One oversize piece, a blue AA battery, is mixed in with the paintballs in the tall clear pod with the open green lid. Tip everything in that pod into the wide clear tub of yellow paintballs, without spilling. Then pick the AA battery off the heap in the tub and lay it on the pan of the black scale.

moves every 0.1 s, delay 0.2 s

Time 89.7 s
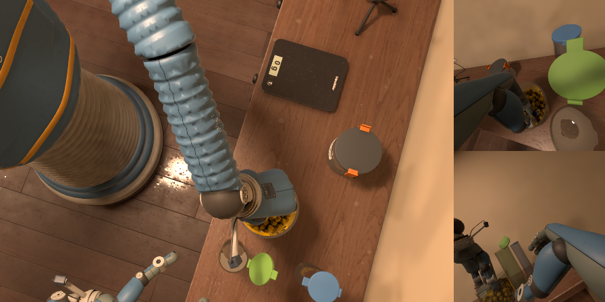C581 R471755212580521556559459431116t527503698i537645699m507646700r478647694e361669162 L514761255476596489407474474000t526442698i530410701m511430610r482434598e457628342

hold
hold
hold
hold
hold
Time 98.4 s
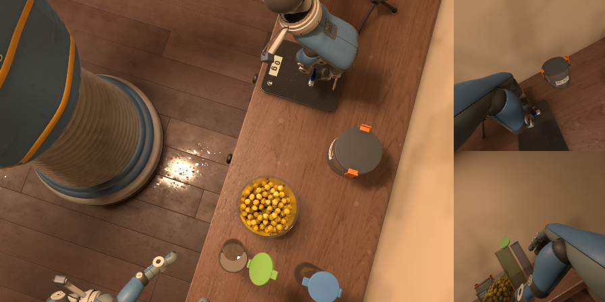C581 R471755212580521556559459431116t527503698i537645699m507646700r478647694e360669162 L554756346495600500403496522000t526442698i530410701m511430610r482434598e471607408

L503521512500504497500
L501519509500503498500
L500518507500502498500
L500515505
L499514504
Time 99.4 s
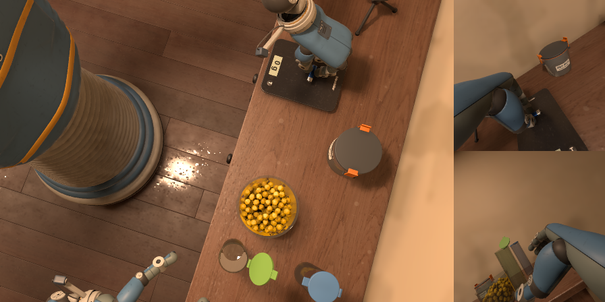C581 R471755212580521556559459431116t527503698i537645699m507646700r478647694e360669162 L557773353500600501405500530000t526442698i530410701m511430610r482434598e477624421

hold
L499499502499501499500
hold
L499499502
hold
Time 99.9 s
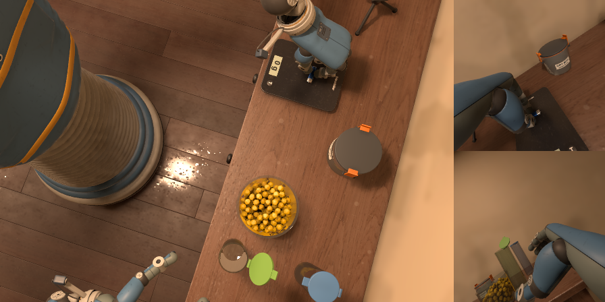C581 R471755212580521556559459431116t527503698i537645699m507646700r478647694e360669162 L557775353501600500405501530000t526442698i530410701m511430610r482434598e477627422

hold
L499501501
L499502502
L498503502
L498503502
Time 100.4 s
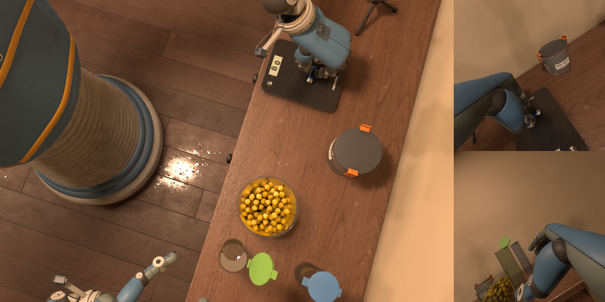C581 R471755212580521556559459431116t527503698i537646699m507646700r478647694e360669162 L557776353501600500405501531000t526442698i530410701m511430610r482434598e477627423

hold
L498504502
hold
L498504502500500501500
hold
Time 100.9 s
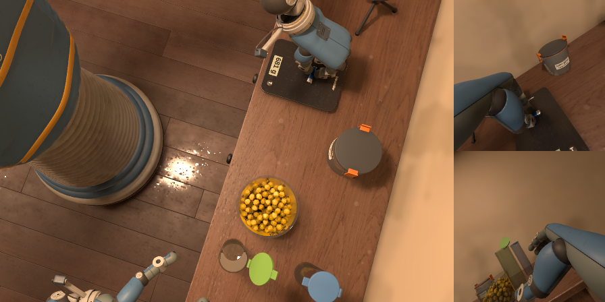C581 R471755212580521556559459431116t527503698i537645699m507646700r478647694e361669162 L557776353502600500405502531000t525443698i530411700m511430610r482434598e477628423

hold
hold
L497503502
hold
L497501502
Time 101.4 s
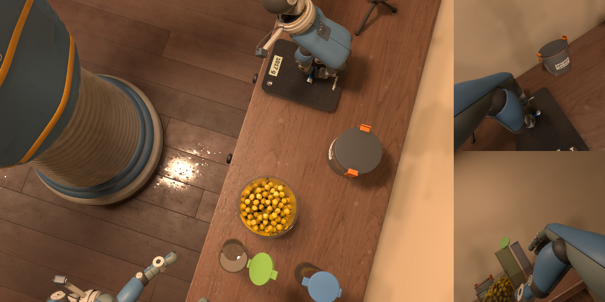C581 R471755212580521556559459431116t527503698i537646699m507646700r478647694e361669162 L557776353501600499405501531000t525443698i530411700m511430610r482434598e477628423

hold
L498500502
hold
hold
Lt502494499i501504499r500500499
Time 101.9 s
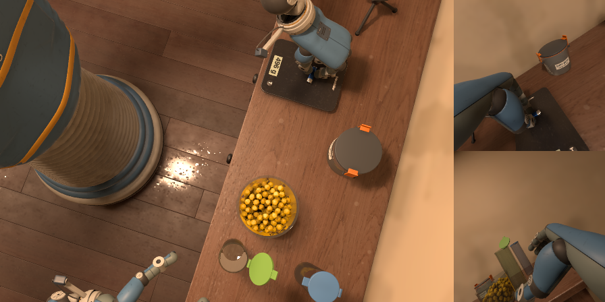C581 R471755212580521556559459431116t527503698i537645699m507646700r478647694e361669162 L557776353501600500405501531000t525443698i530411700m511430610r482434598e477628423

Lt500498500i500501500r500500499
L498499502t500501500i500499500r500500501
Lt500502500i500498500r500500501
Lt500503500i499497500
Lt500504500i499496500
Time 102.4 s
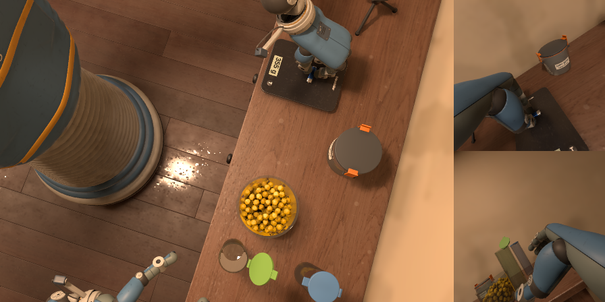C581 R471755212580521556559459431116t527503698i537645699m507646700r478647694e360669162 L557776353501600500405501531000t525444699i530410701m511430610r482434597e477628423

Lt501511500i498484500m500500503r500501504
Li498480499m500502506r500501506
L499498501i498482498m500502506r500501506
Li499494499m500500504
Li500503501m500499503r500500502
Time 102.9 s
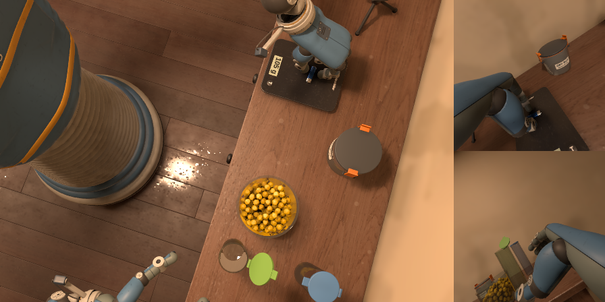C581 R471755212580521556559459431116t527503698i537645699m507646700r478647694e360669162 L557776353501600500405501531015t526454699i528396700m511430613r482435602e477627423

L499498501i500506501m500499503
Lr500500501
hold
Li500501500
hold
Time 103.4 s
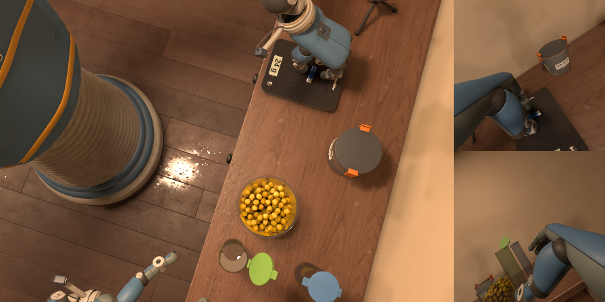C581 R471755212580521556559459431116t527503698i537645699m507646700r478647694e360669162 L557775353501600500405501531019t526456699i528393700m511431619r482435606e477627423

hold
hold
hold
L498499502
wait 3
L499495502t500508500i499493500e501498488
L500490502t500516500i498484500e499493488
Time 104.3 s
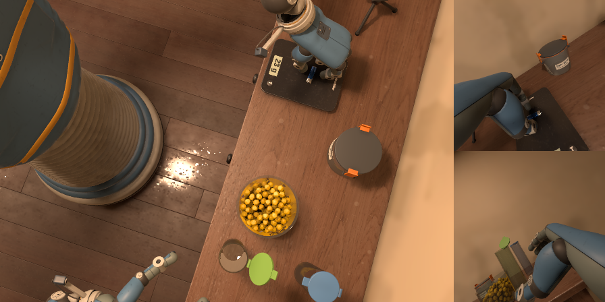C581 R471755212580521556559459431116t527503698i537645699m507646700r478647694e360669162 L557775353501600500405501531018t526456699i528394700m511430619r482435606e477627423

L499483502t501522500i499478500e498488487
L498478502t500525499i499475499
L496474502t500518499
L495470503i500491500
L493466504
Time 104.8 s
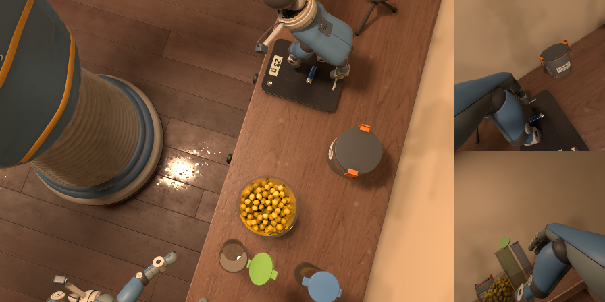C581 R471755212580521556559459431116t527503698i537645699m507646700r478647694e360669162 L557770353501600500405501531060t526484698i526366700m511430619r482435606e476623423

L490463506
L488462507e485465487
L484463508e484464487
L482464509e482464489
L479465511e481465491
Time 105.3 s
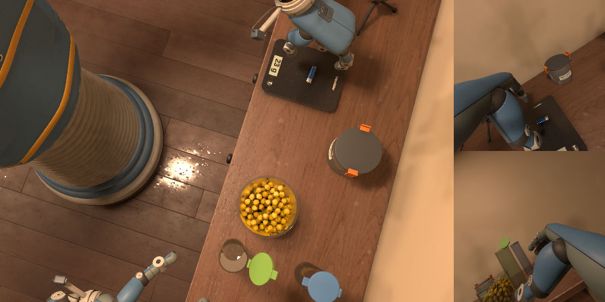C581 R471755212580521556559459431116t527503698i537645699m507646700r478647694e360669162 L554754355502600499405502531068t526490698i526360700m511430619r482435606e470610424

L477466512
L476468512
L476471512
L476476512
L477480512
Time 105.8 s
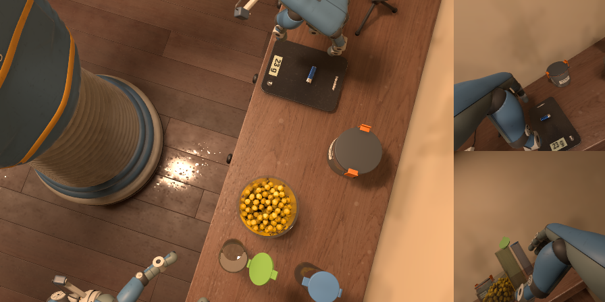C581 R471755212580521556559459431116t527503698i537645699m507646700r478647694e361669162 L545738358503600499405503530068t526490698i526361700m511430619r482435606e461595429

L480483511
L483486510
L486490508
hold
hold
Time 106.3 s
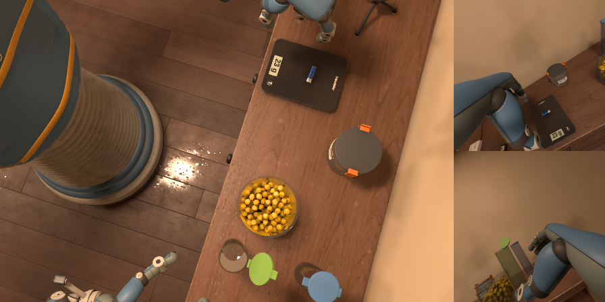C581 R471755212580521556559459431116t527503698i537645699m507646700r478647694e361669162 L537729362502600499405502530068t526490698i526361700m511430619r482435606e452586434

L498500502
hold
hold
hold
hold
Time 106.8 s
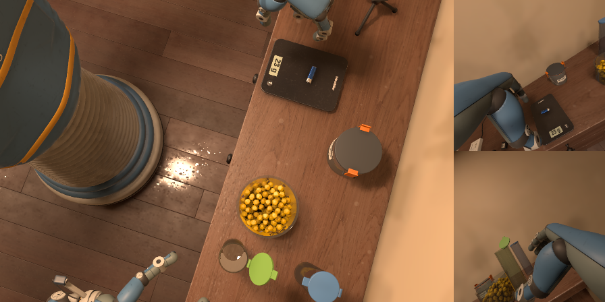C581 R471755212580521556559459431116t527503698i537646699m507646700r478647694e361669162 L535729363501600500405501531068t526490698i526361700m511430619r482435606e450584433

hold
hold
hold
hold
hold
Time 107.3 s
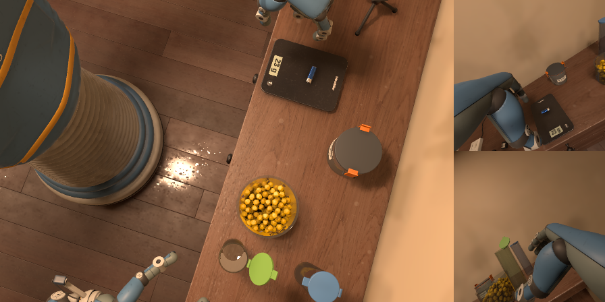C581 R471755212580521556559459431116t527503698i537645699m507646700r478647694e361669162 L535729363501600500405501531068t526490698i526361700m511430619r482435606e450584432

hold
hold
hold
hold
hold
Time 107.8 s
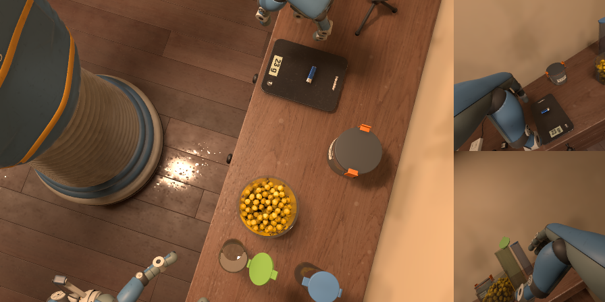C581 R471755212580521556559459431116t527503698i537645699m507646700r478647694e361669162 L535729363501600500405501531068t526490698i526361700m511430619r482435606e450584432

done
